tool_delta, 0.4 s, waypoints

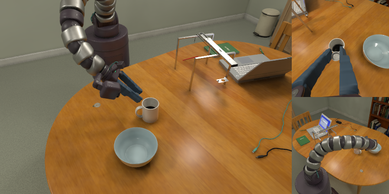R -33 644 691, 71 70 -6, -6 -2 -100, 31. Camera 786, 0 68 74, 100 0 0

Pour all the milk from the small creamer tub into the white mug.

R502505499498500501499
